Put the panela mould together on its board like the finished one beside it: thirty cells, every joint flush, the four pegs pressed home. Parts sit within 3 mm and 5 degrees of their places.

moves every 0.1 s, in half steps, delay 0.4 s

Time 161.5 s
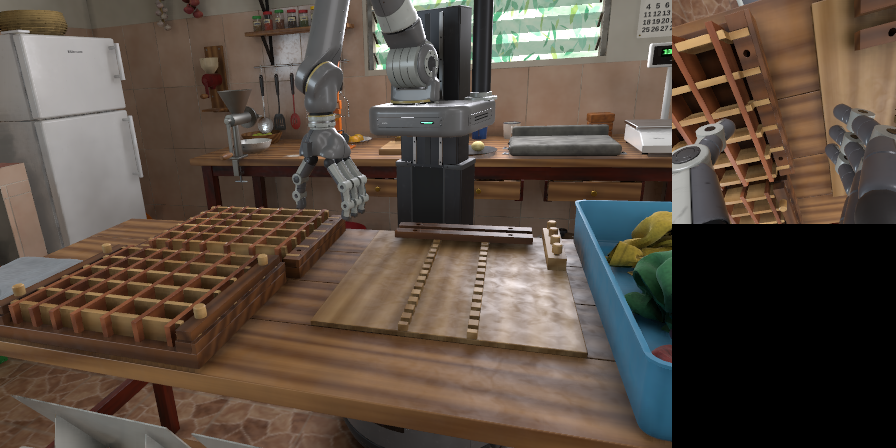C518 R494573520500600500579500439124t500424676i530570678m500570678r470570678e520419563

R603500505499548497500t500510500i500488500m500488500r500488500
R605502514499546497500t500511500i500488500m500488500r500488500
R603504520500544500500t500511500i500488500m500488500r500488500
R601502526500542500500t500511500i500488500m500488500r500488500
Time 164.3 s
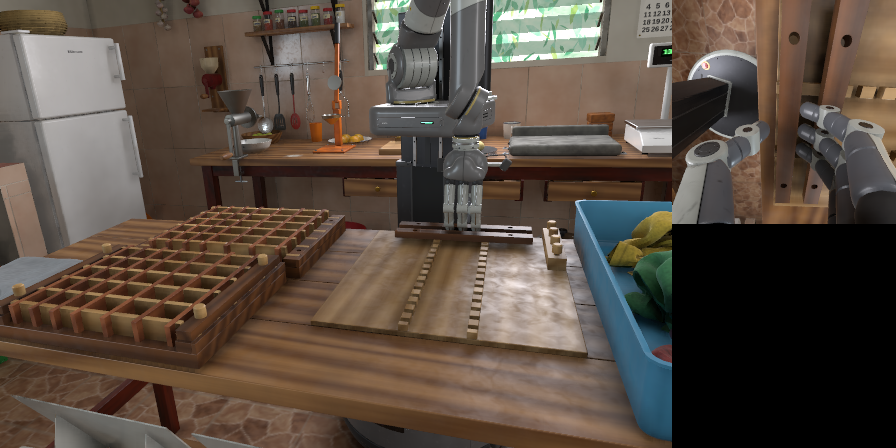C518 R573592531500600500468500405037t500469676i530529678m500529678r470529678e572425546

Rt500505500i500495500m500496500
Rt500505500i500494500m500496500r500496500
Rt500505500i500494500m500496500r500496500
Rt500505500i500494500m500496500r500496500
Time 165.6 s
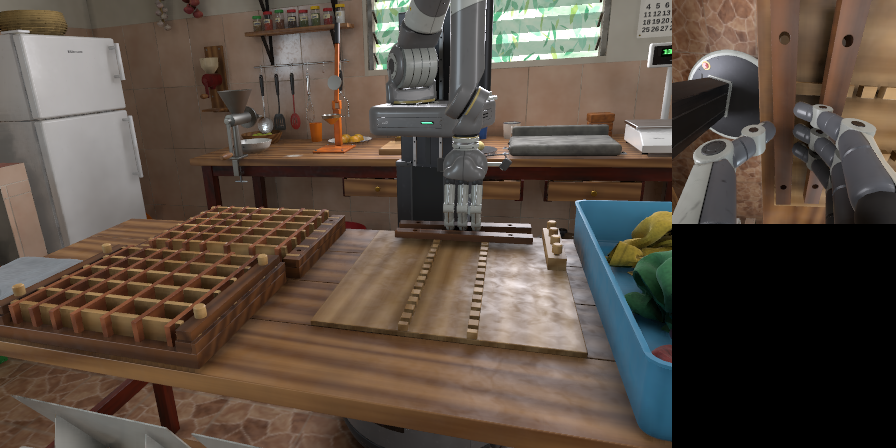C518 R573590531500600500468500405022t500477675i530520678m500522678r470523677e572424547

R427456479500514500500
R395484491502520501500
R379498499502524501500
R376498500500524500500e453502487
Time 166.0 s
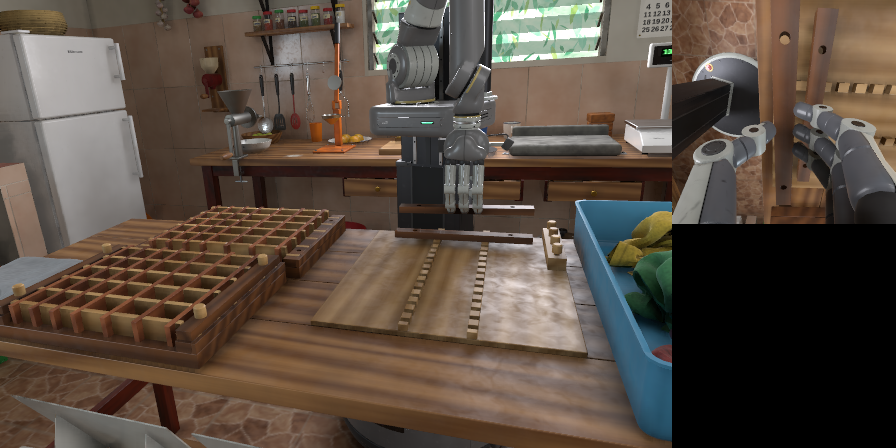C518 R572578528500600500467500406022t500477675i530520678m500522678r470523677e572415561

R379496499499524502500e456504487
R379498499501524503500e452506484
R378498501501522503500e451510483
R379498499500522500500
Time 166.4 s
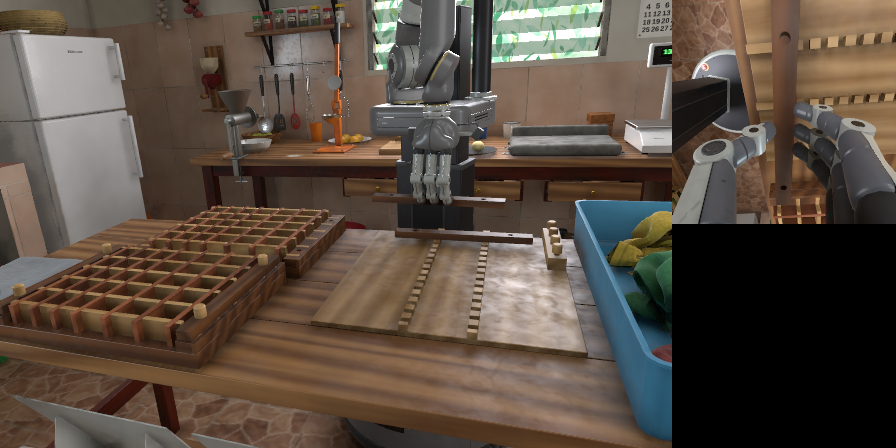C518 R552572525501600500454500411022t500477675i530520678m500522678r470523677e562412564

R379496499500524500500
R378498501501524503500
R378498501501524503500
R381498501499524502500
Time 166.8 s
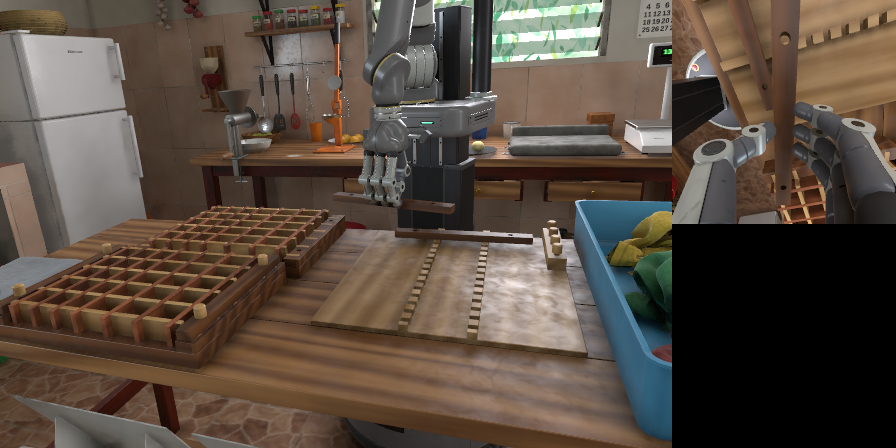C518 R525571525500600500438500421022t500477675i530520678m500522678r470523677e550413561

R380496505499524502500
R379496509500524500500
R380498512500526500500
R379500517501528503500
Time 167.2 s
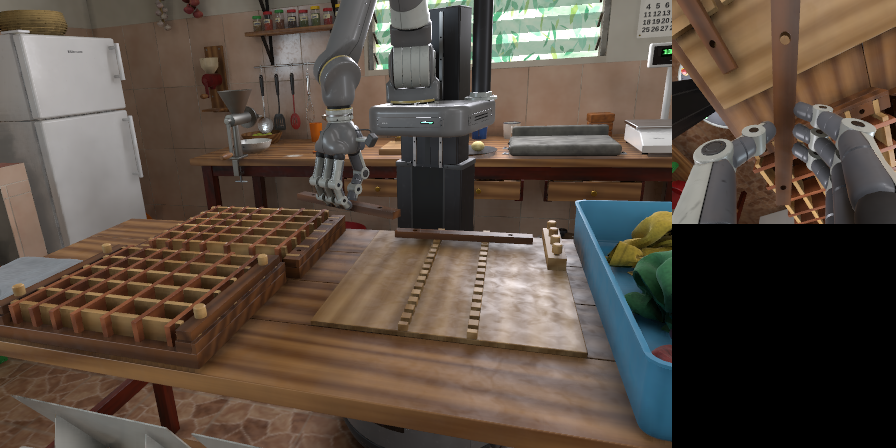C518 R498571525501600500425501434022t500477675i530520678m500522678r470523677e538417556

R382500523501530503500e449536482
R384500527499530502500e447538485
R385500530499530502500
R384500535499532502500
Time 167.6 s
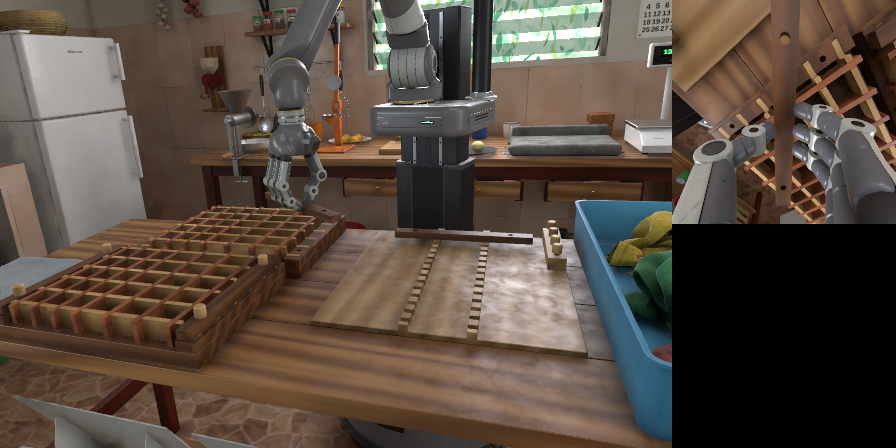C518 R471570526501600500414501449022t500477675i530520678m500522678r470523677e526423552

R386502538499534502500
R387504544499534502500
R390504548499534502500
R390502548499536502500
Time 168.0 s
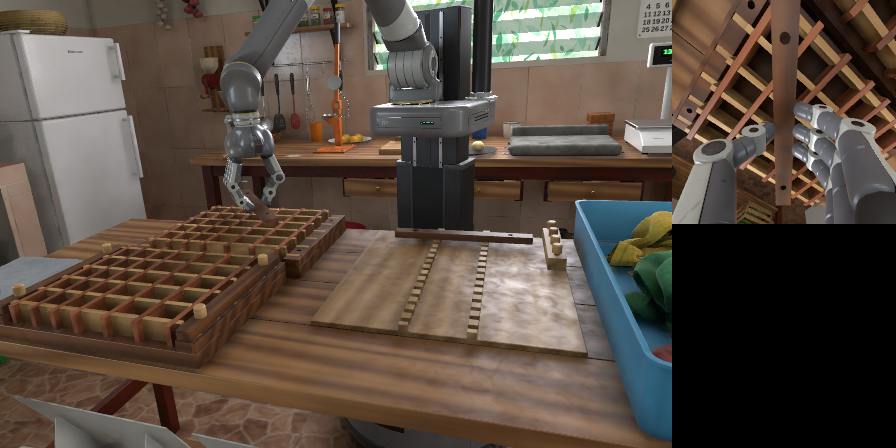C518 R445571532501600500404501471022t500477675i530520678m500522678r470523677e513432549

R388502550501536503500
R391506549501534503500
R398514546499532502500
R411524541499528502500
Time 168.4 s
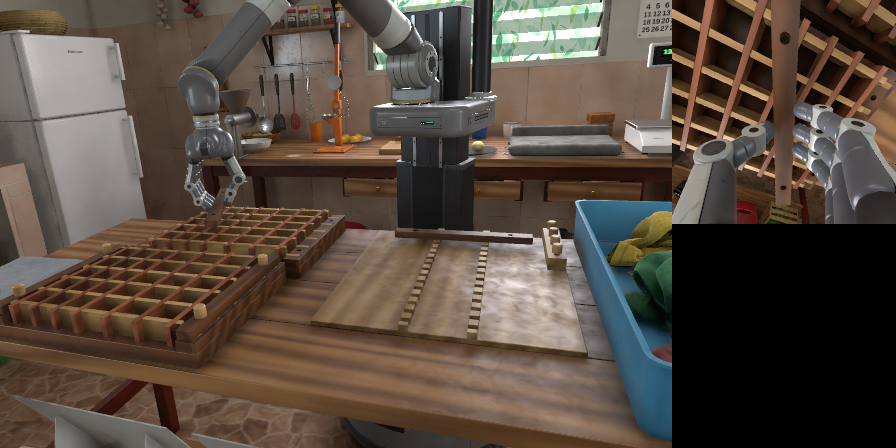C518 R420571541501600500400501496022t500477675i530520678m500522678r470523677e498443550

R443536526499518502500
R476540510499508502500
R494524501
R499508497
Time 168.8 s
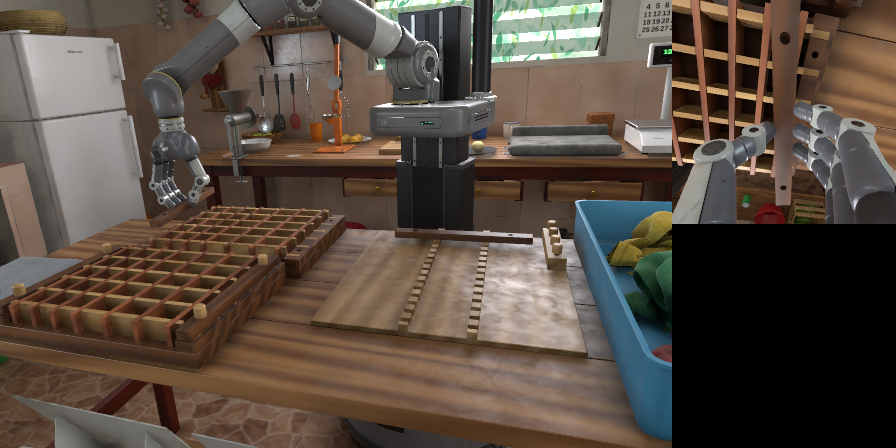C518 R396573552501600500403501523022t500477675i530520678m500522678r470523677e483457554

hold
hold
R501506498501502503500
R501512498501506503500
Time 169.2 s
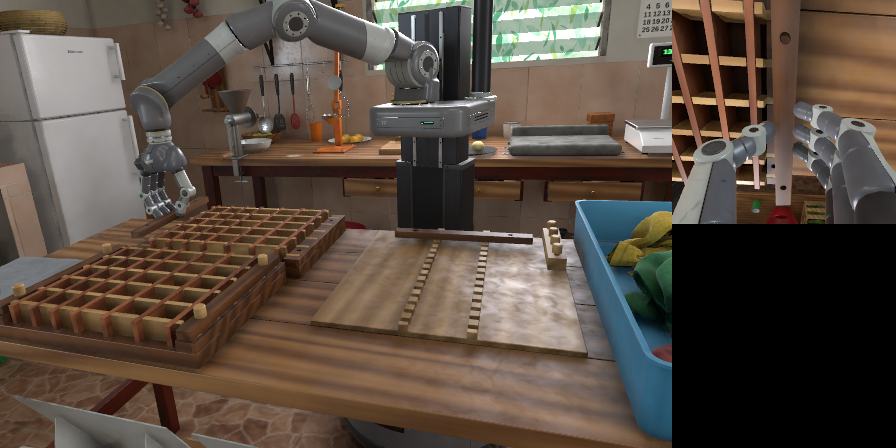C518 R388580555501600500405501531022t500477675i530520678m500522678r470523677e476467557

R499516497500506500500
R499516497500506500500
R500516500
R500512500
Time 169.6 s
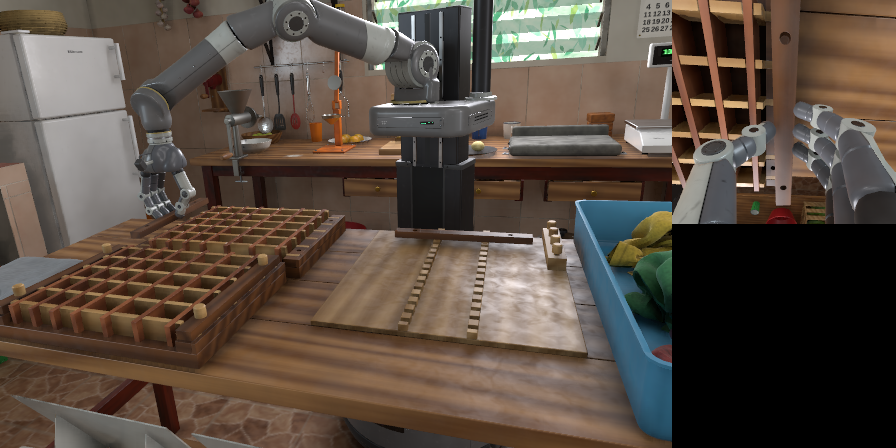C518 R388581555500600500405500532022t500477675i530520678m500522678r470523677e476467556

R500508500
R500506500
hold
hold
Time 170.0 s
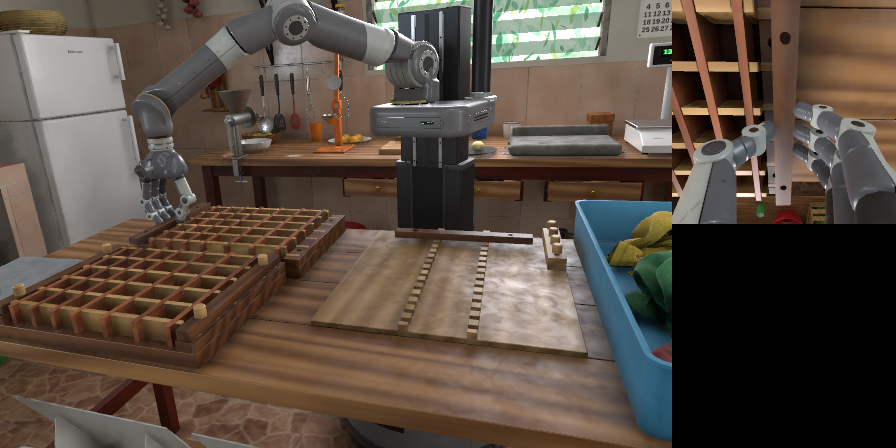C518 R388585555500600500407500536022t500477675i530520678m500522678r470523677e476469556

R497498501497498491500t500517494i500490497m500491497r500491498
R495494504494496481500t500506498i500497499m500497499r500497499
R492492509490496476500t500499500i500501500m500501500r500501500
R494488505489496473500t500498500i500502500m500502500r500502500
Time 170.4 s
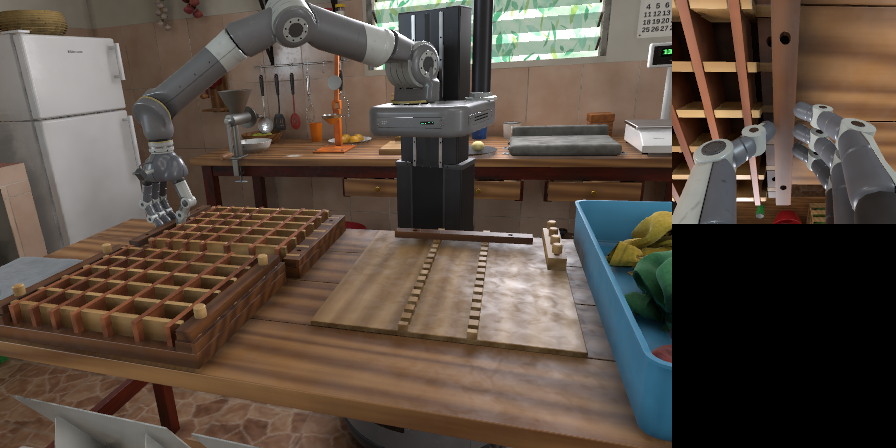C518 R388586555499600500407499536022t500477675i530520678m500522678r470523677e475470556

R502490501491496477500t500497500i500503500m500503500r500503500
R508494498492496483500m500503500r500503500
R515496496495498489500t500497500i500504500m500502500r500501500
R518498495
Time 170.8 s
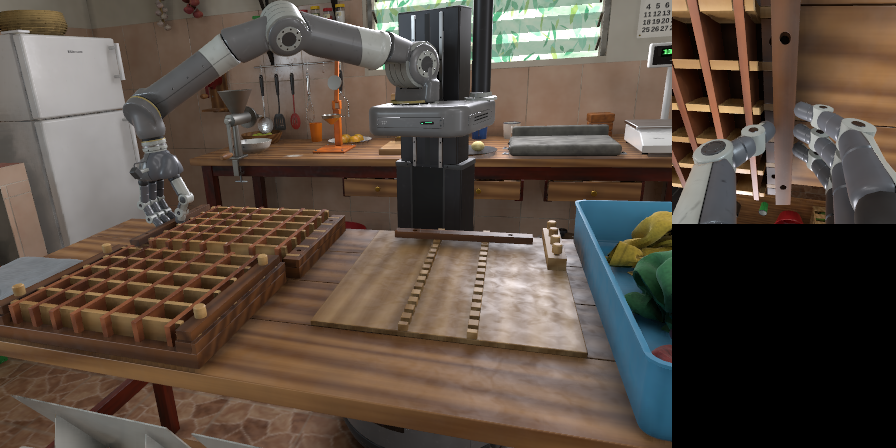C518 R387585555511599496407512534024t500476676i530521678m500523678r470524678e470476562

R512500496r500499500
hold
hold
hold
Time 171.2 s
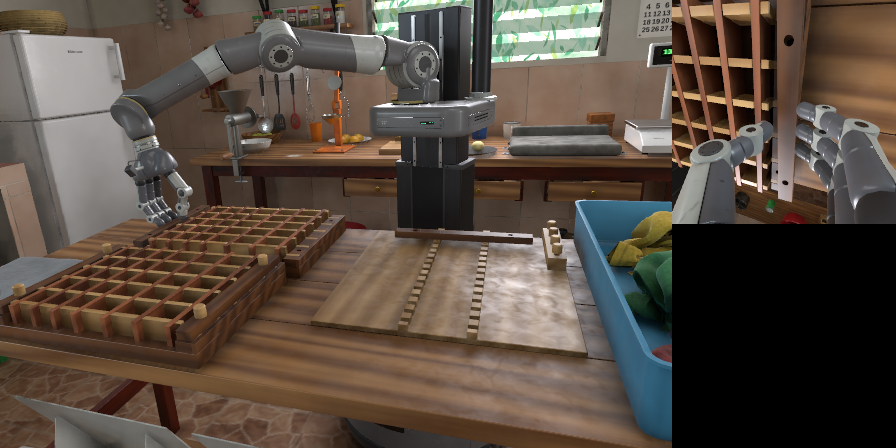C518 R389584555524597492408526530030t500473676i530525678m500526678r470527678e465484568

R503498499
R503498499500502500500t500499500m500501500
R503500499
R504500498500502500500
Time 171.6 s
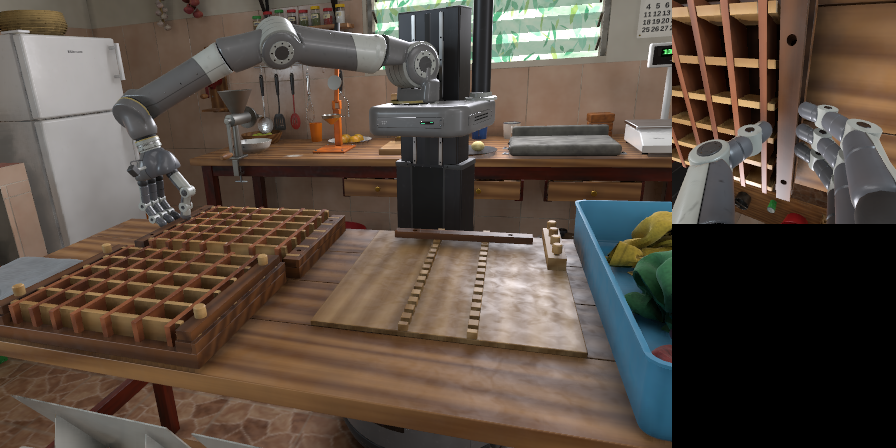C518 R391584554525597492408526530031t500472676i530527678m500526678r470526678e466482568

hold
hold
hold
R502500501
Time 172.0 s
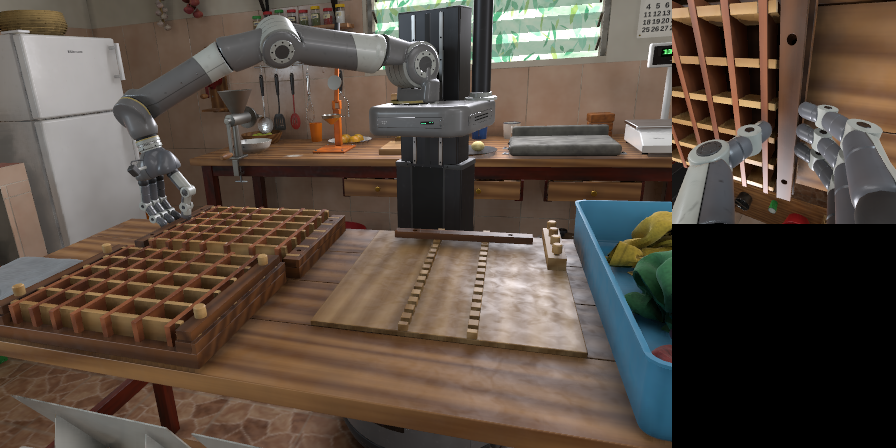C518 R391584554525597491409526531032t500471676i530527678m500527678r470526678e466481567

hold
hold
hold
R504478498t500498500i500502500m500501500r500502500
R512458496500498500500
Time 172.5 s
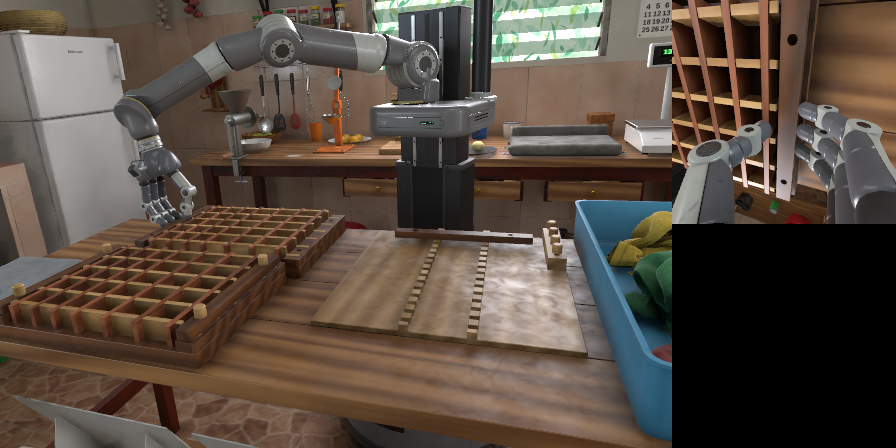C518 R391584554525597491409526532033t500471676i530527678m500527678r470526678e466481567

R540456491501488503500m500501500e533436467
R571468485502480504500m500501500
R596480476502476504500
R609490475502472504500
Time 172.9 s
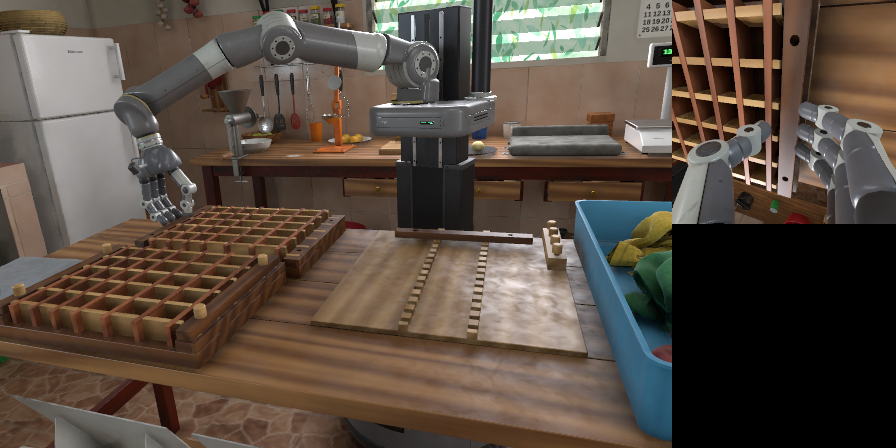C518 R392580554524597491409526531034t500470676i530528678m500527678r470527678e467479567

R616496475502470504500
R619496475503470502500
R621496472503470502500
R621496472501468503500
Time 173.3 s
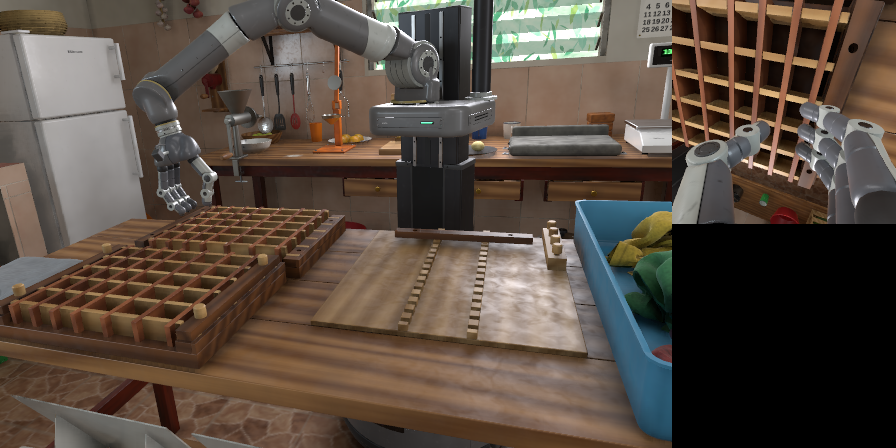C518 R409575550522597495404523517036t500469676i530529678m500528678r470528678e478462558

R620496473501468503500
R619498475501470503500e578448488
R620498473501470503500
R621498472499468504500
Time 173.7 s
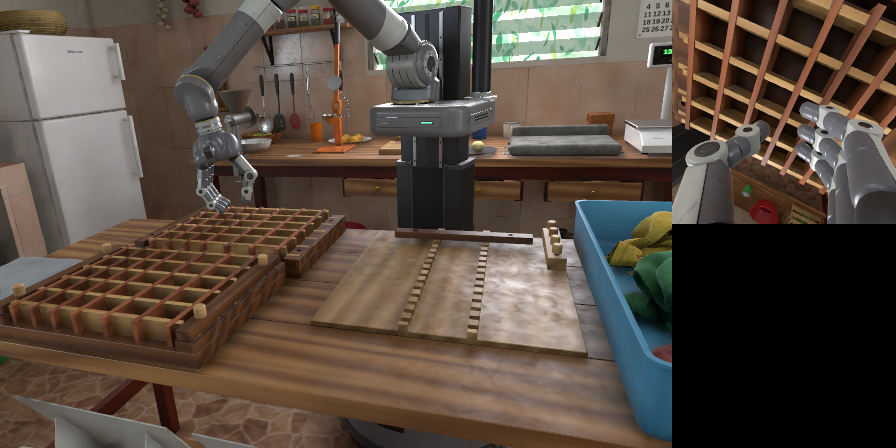C518 R435574545519598500402519495036t500469676i530529678m500529678r470528678e495444552

R620498473499468504500
R621500476501470503500
R619500475501470503500
R620500473498470503500
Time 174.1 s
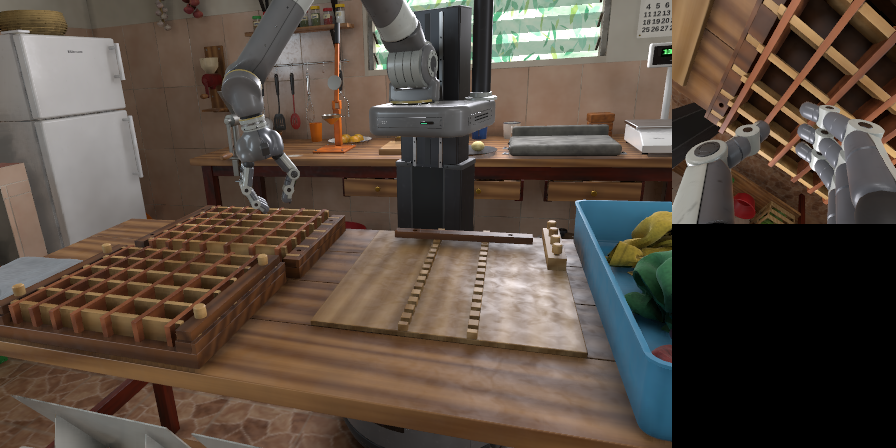C518 R461573539515599504405515472036t500469676i530529678m500529678r470528678e512431550

R619500475498470503500
R619500475498470503500
R619502475498470503500
R619502475496470502500
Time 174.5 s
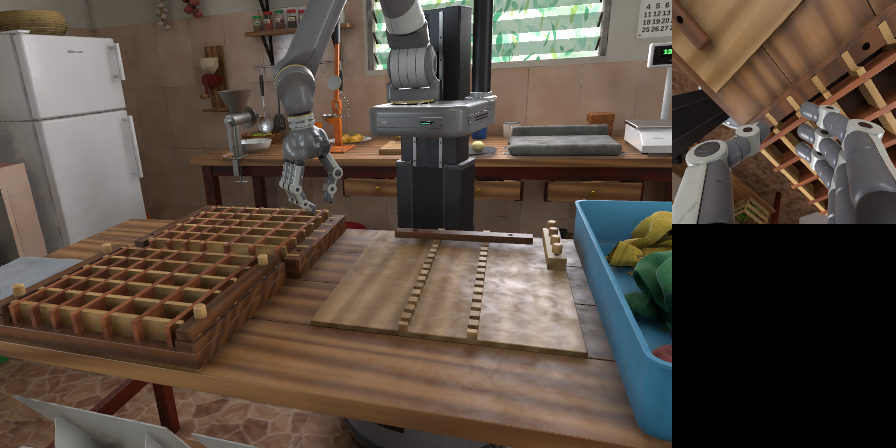C518 R487573534510599506414512450036t500469676i530529678m500529678r470528678e528422552

R619502475496470502500
R619502475496470502500
R620504473496470502500
R619504475496470502500e563498504
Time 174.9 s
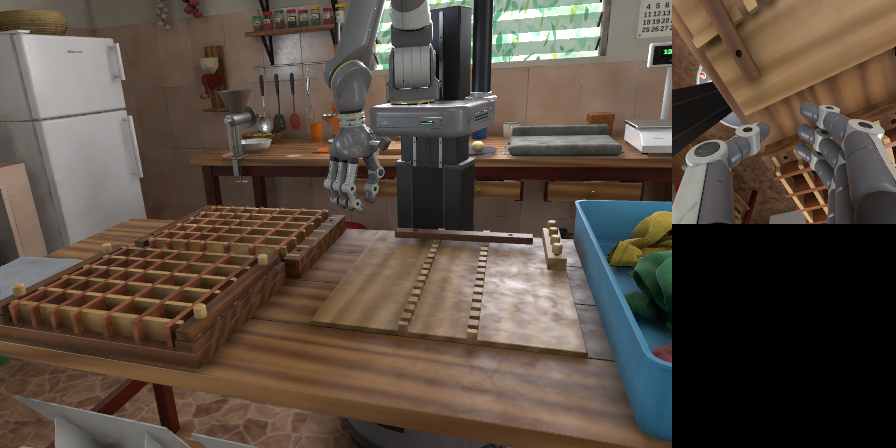C518 R514573529505600506427508432036t500469676i530529678m500529678r470528678e542417556

R619502475496470499500e564500505
R618502477496470499500e559502506
R602518478494474501500
R579538484497480501500
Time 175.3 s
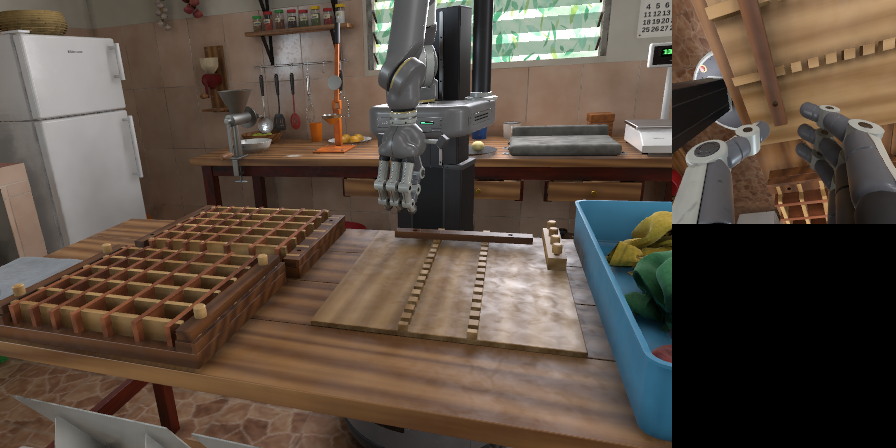C518 R540574523501600504445504416036t500469676i530529678m500529678r470528678e555415558

R548550490498488499500
R518550495
R502532501
R497510501
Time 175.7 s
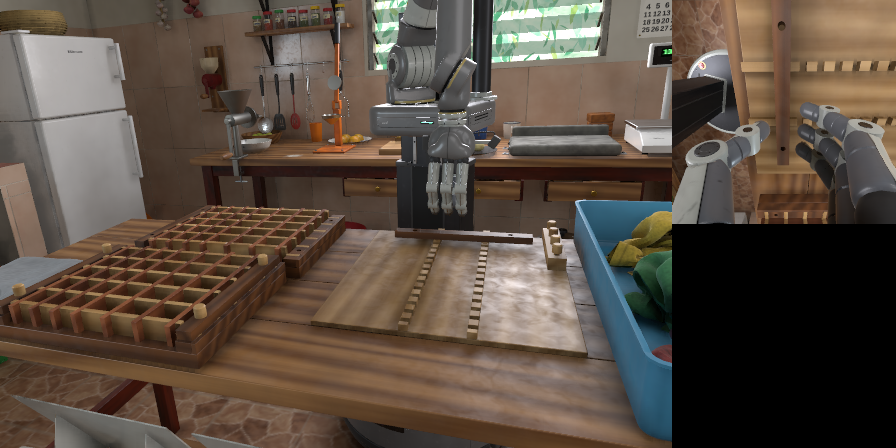C518 R564577518499600501464500407036t500469676i530529678m500529678r470528678e569416558

hold
hold
R497516501
R499530502
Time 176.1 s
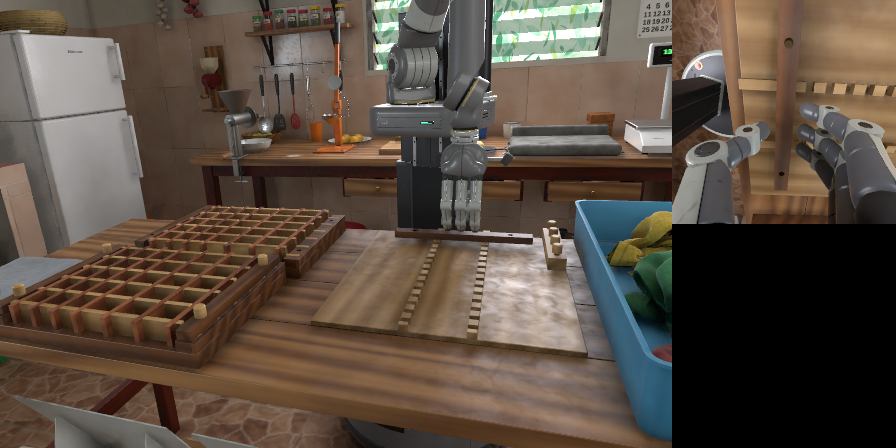C518 R569586517500600500467500406036t500469676i530529678m500529678r470528678e573423549

R500530500
R500522500
R500510500
hold
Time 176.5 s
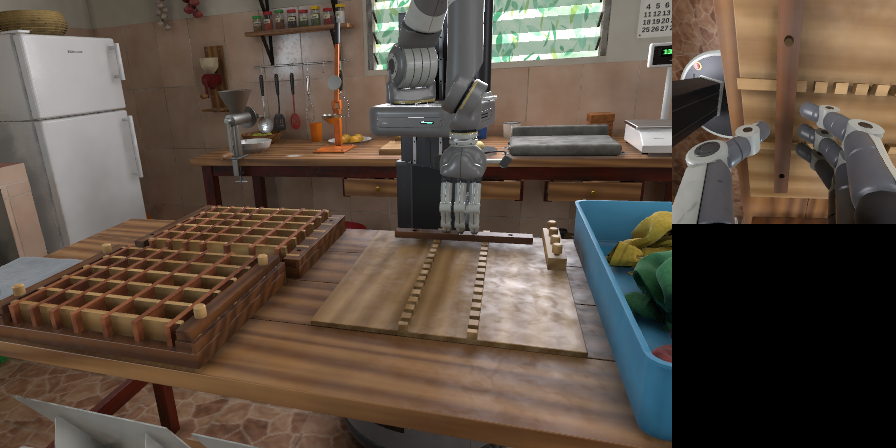C518 R568588518500600500467500406036t500469676i530529678m500529678r470528678e572424547

R500500500
hold
Rt500504500i500495500m500496500r500496500
Rt500505500i500494500m500495500
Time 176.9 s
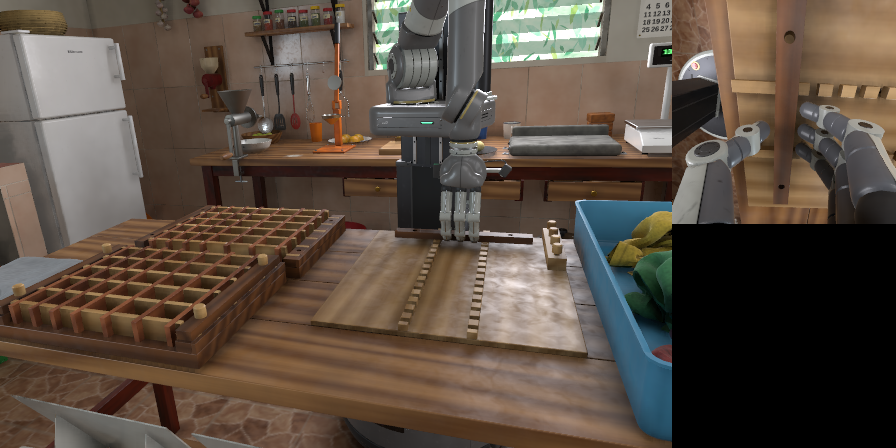C518 R568592517500600500467500406036t500469676i530529678m500529678r470528678e571427543

Ri500494500m500495500r500495500
Rt500505500i500494500m500495500r500495500
Rt500505500i500494499m500495500r500495500
Rt500499500i500498499m500495500r500495500
Rt500504499i500497499m500498499r500498499
